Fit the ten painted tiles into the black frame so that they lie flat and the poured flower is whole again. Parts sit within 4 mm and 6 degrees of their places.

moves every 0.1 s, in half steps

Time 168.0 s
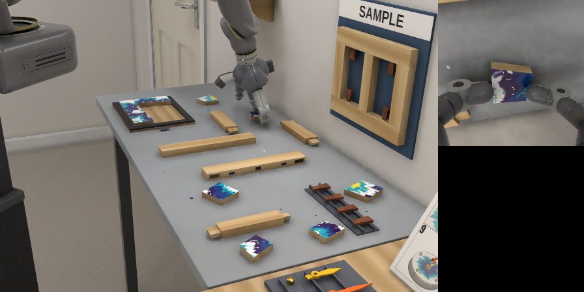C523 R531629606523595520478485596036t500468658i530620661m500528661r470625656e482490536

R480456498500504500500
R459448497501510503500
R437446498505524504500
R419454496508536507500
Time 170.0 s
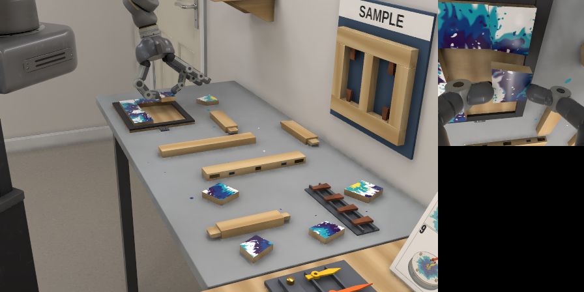C523 R462622624524595481591484539036t500468658i530620661m500527661r470625656e422482574

R495518503
R499506502500498500500
R502498501
hold
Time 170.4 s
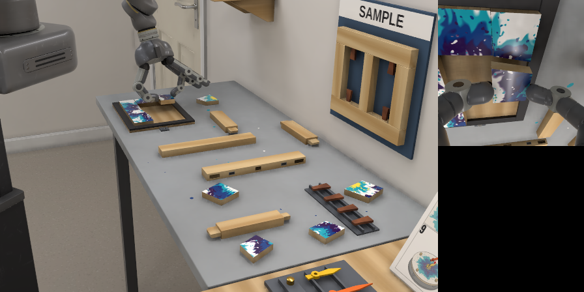C523 R462624624525595481590484540036t500468658i530620661m500527661r470625656e422485575

hold
hold
R501502498503498499500
R501506498503498497500
hold
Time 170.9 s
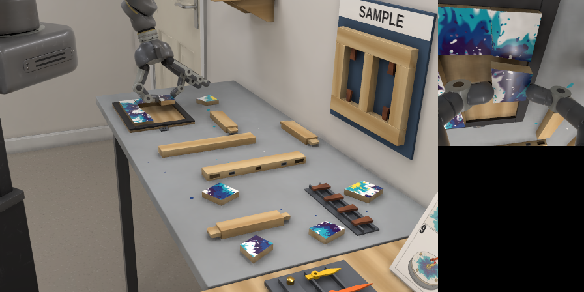C523 R462625624526595483590483540036t500468658i530620661m500527661r470625656e421485575

R502504501
R502506501
R500510500
R500512500
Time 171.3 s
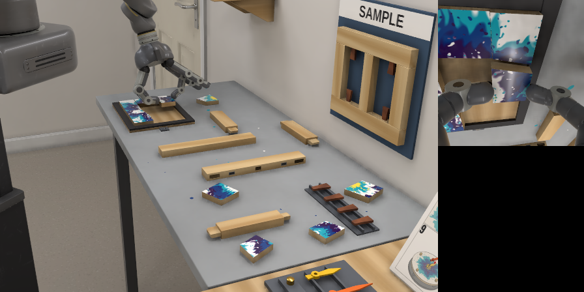C523 R462626624526595483590483540036t500468658i530620661m500527661r470625656e421486576

R500512500
R500512500
R500512500
R501508503
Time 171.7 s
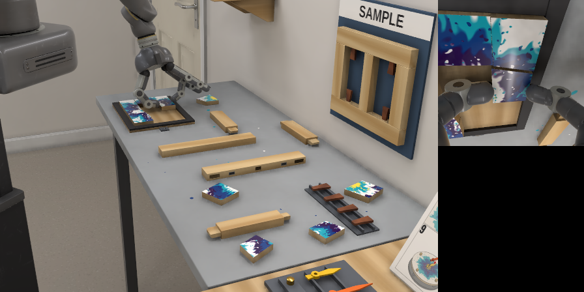C523 R462629624526595483590483540036t500468658i530620661m500527661r470625656e421488577

R503502505
R503500503
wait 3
Rt500503499i500502498m500496498r500501499
Rt500499500i500501500m500499500r500499500
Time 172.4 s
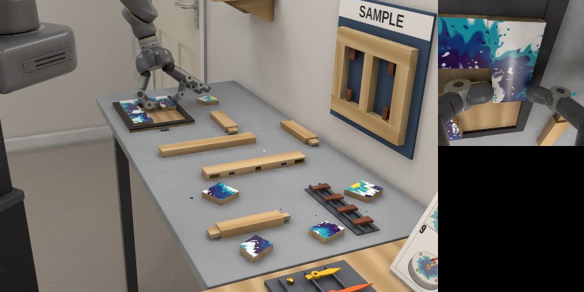C523 R463629625526595483590483540036t500468658i530619662m500527661r470625656e422489577

Rt500498500m500502500r500499500
Rt500497500m500503500r500501500
Rt500496500i500499501m500505500
Rt500496500i500497502
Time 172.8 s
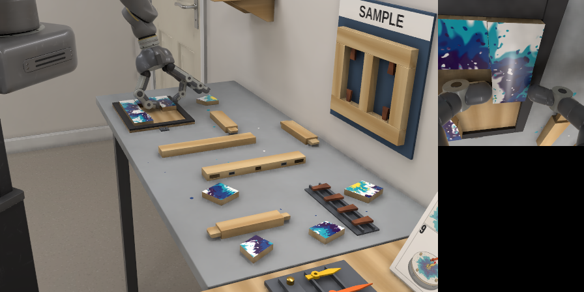C523 R463629625526595483590483540041t500466658i530620661m500530661r470623658e422489577

Rt500498500i500501499m500503500
Ri500504496
Rt500501500i500506495
Ri500505496m500500499
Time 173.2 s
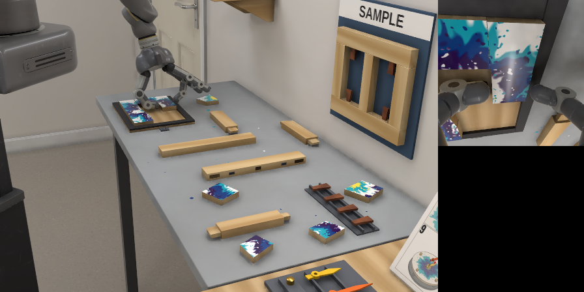C523 R463629625526595483590483540046t500464658i530622659m500533661r470625657e422489577

hold
hold
R503486497t500498501m500502501
R508470490
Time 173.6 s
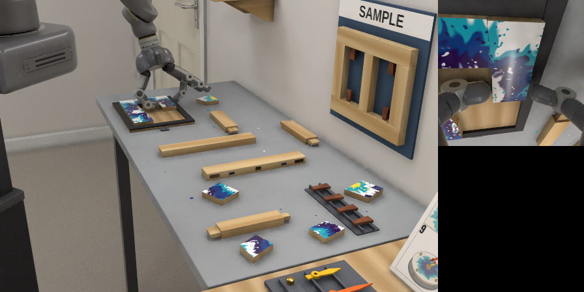C523 R463629625526595483590483540045t500465658i530625657m500533660r470625656e422488576

R521460475502498501500m500502501
R535456459506494502500
R552456439511486506500
R561460423516478508500
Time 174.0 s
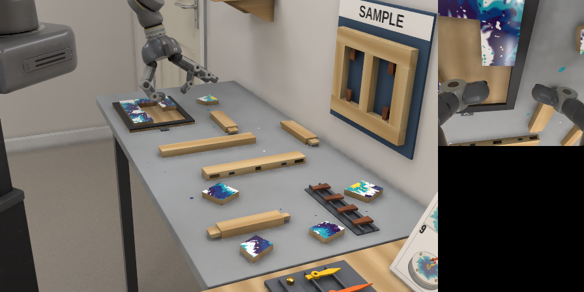C523 R470619616525596489588482545048t500463659i530625657m500534661r470625656e426474569

R568468415519472506500
R571472412518468504500
R574478411515466501500
R574482409513466500500
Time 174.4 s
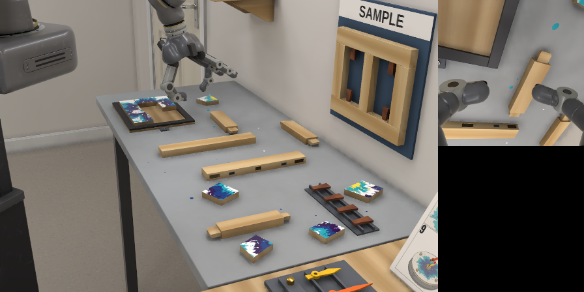C523 R484613600524597506577478560048t500463659i530625657m500534661r470625656e441460553

R575484407508466496500
R577486407504466493500
R576490409499464491500
R577492407495464490500
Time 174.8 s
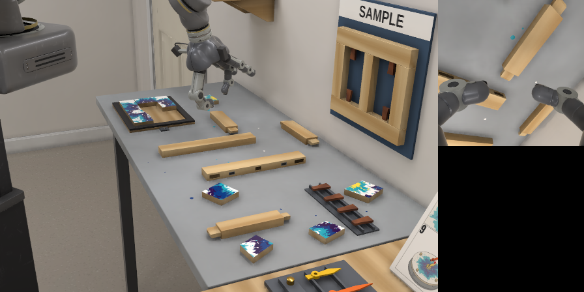C523 R503609577525595518553471580048t500463659i530625657m500534661r470625656e455454537

R576492409490466491500
R576494411489466490500
R578496410485466489500
R578498410483466488500
